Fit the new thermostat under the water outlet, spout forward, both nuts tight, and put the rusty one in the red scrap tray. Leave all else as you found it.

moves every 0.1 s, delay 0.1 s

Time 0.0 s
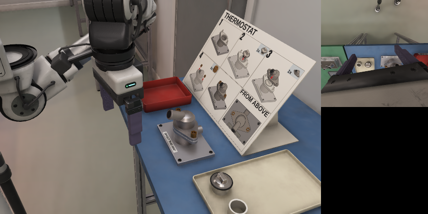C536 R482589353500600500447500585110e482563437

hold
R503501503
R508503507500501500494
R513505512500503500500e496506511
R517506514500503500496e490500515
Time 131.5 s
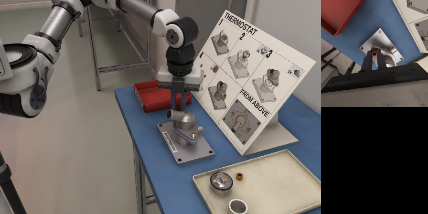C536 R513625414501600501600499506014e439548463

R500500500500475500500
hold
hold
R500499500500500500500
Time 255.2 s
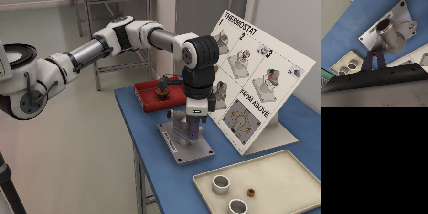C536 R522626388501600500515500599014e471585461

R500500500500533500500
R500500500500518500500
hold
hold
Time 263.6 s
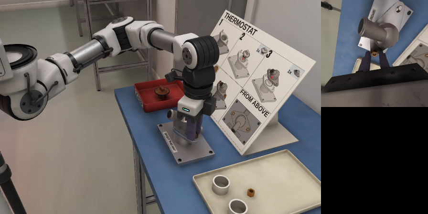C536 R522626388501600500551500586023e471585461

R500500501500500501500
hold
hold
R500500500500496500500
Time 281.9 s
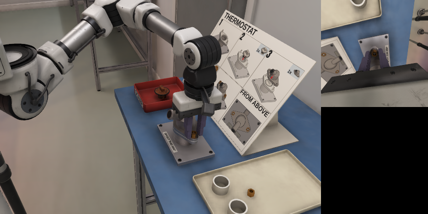C536 R522626388500600500407500462024e465565458

R500486500e502506501
R501489499500499500500e502499498
R505493495500497500500
R510497490500496500500
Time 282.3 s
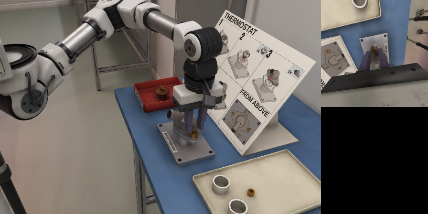C536 R522621388500600500408500462024e466567459

R515500483500493500500
R520500479500491500500
R523500476500489499500e523502477
R524499475500489499500e526512477
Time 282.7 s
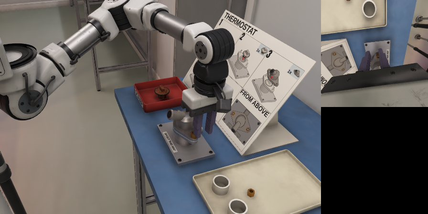C536 R528620382499600500412499453024e472566452

R523501475500489500500e525513476
R522502475500490500500
R522504476500490499500
R522506475500491499500
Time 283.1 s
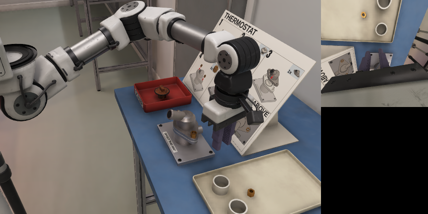C536 R538621372499600500420499440024e483570442

R521509476500491500500
R519510477500492500500
R517510481500493499500
R515511484500494499500
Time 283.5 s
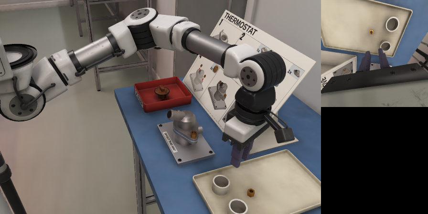C536 R548624361499600500430500429024e491572429

R512513488500495499500
R509515491500497500500
R507516494500498500500
R505517494
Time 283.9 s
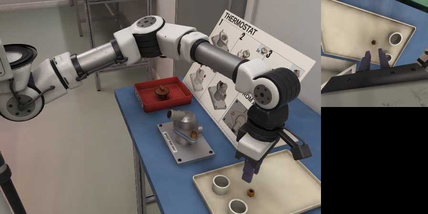C536 R553630356499600500435500424024e494575423

R504517496500499499500
R503514497
R502508499499499500500
hold
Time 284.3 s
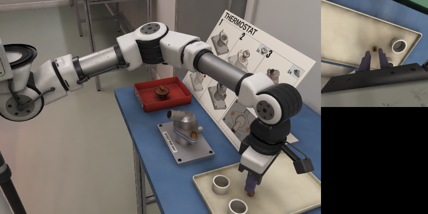C536 R555637354500600500435500424024e495578422

hold
hold
R500501500
R499503500
R499505500
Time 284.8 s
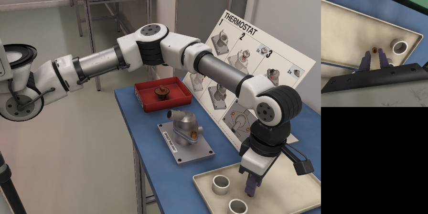C536 R555637354500600499436500423024e495578423

R500506500501500500497
R500506500
R500506500
R499506500
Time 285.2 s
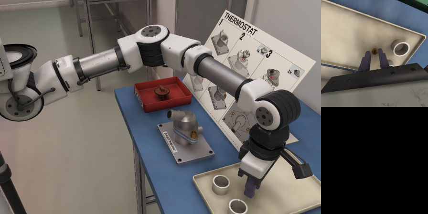C536 R555639354500600500436500423021e496579423

R499506500
R500504500
hold
hold
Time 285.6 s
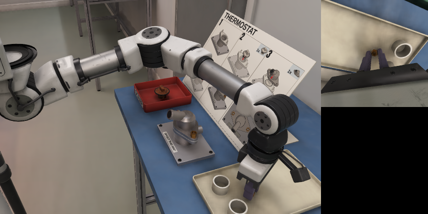C536 R554641354500600500436500423021e496580423

R500500500500500500479
hold
hold
hold
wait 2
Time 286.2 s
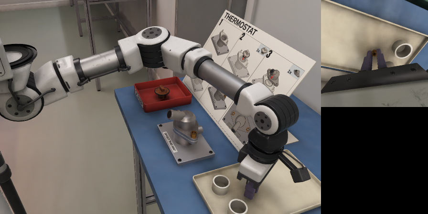C536 R555642355500600500436500423014e496580423

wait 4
R499495500
R499489500
R500485500500499500500
R501484500500498500500
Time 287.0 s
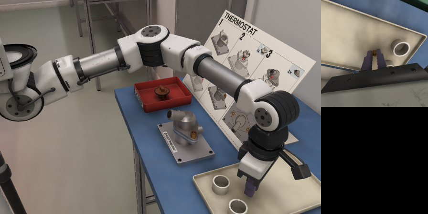C536 R554639354500600500436500423014e496579423

R500484500500497500500
R499484501500496500500
R498484505500495500500
R496483509500495500500
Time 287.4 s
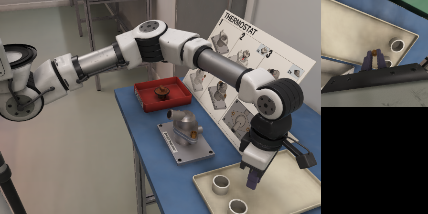C536 R554632355500600500440500420014e495576423

R493483513500493500500
R490484516500492500500
R488484519500491500500
R486484523500490500500
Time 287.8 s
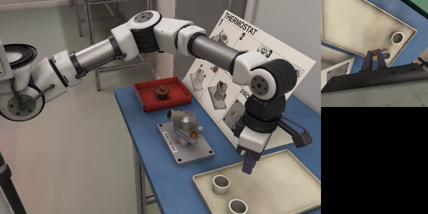C536 R550624362501600500450500413014e490570429

R484484526500489500500
R483485527500488501500
R483488528500488501500e482495526
R483490528500488501500e484504527
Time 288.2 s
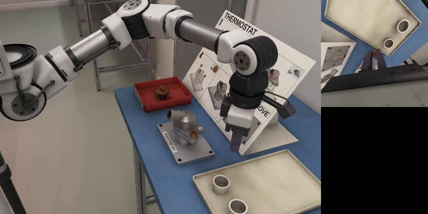C536 R543618373500600500466500406014e482566440

R483492527500488500500e484505526
R484493526500488500500e482500523
R484494525500488500500
R484494526500488501500
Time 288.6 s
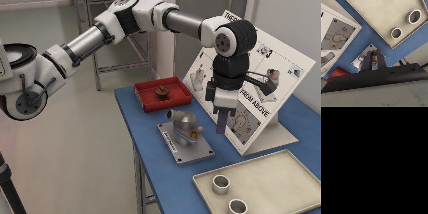C536 R537615383501600500481500402014e477567448

R483495527501488501500
R482495527500488500500
R482496526500488500500
R483497526500488500500
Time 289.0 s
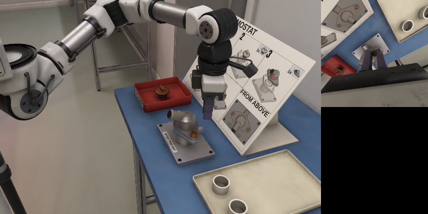C536 R528613395501600500501500400014e464564458

R483498524500488501500
R483497523500489501500
R484498521500490500500
R485500520500490500500e479501513
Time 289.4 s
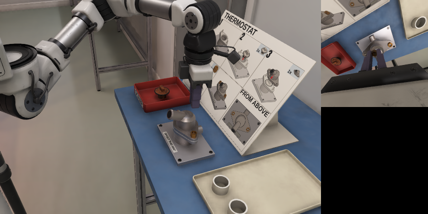C536 R522612404500600500515500401014e456563463

R484503519500490500500e482510514
R484507518500490501500e485518516
R486511515500491501500e487516513
R489512511500493500500e488509509
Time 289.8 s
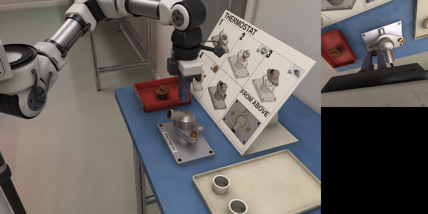C536 R515614412500600500531500405014e446568471

R493514506501496500500
R497514502
R500514500
R501512500
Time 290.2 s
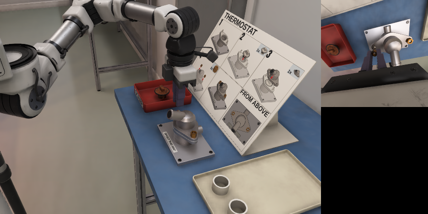C536 R513619414500600501535500406014e444569472

R500507500
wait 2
R500500500
hold
R501502500
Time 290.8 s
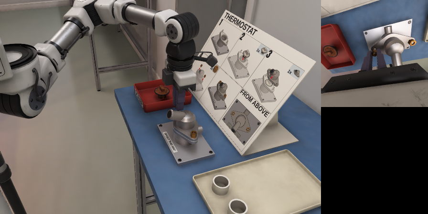C536 R513622414500600500534500406014e445571473

R501504500
hold
R500502500
hold
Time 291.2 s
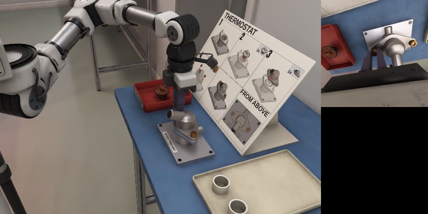C536 R513623414500600500534500406014e445571473

R501501500499500500500
hold
R500501500
hold
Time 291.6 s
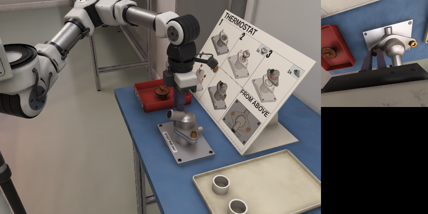C536 R513623414500600500534500406014e445572473

R500501500
hold
R500501500
hold
R500501500
R500501500
hold
R500502500
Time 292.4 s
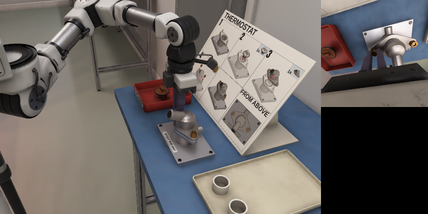C536 R513624414500600500534500406014e445572473

hold
hold
R500501500
hold
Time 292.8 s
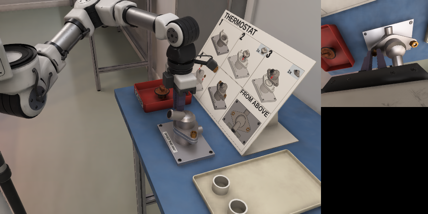C536 R513625414500600500534500406014e445572473

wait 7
R501500500500500500504
hold
hold
hold
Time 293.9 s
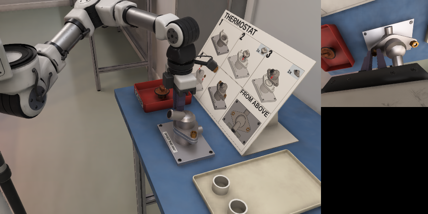C536 R513625414500600500534500406014e445572473

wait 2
R500500501500503499500
R500500501500509499500
R501500500500514500500
R501500500500516500500
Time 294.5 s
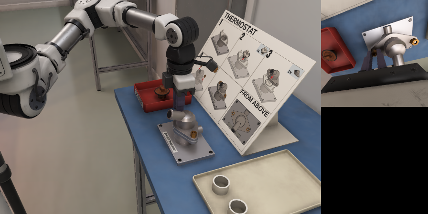C536 R513625414500600500526499404014e445573473

R501500500500516500500
R501500500500516500500
R501500500500516500500
R501500500500516499500
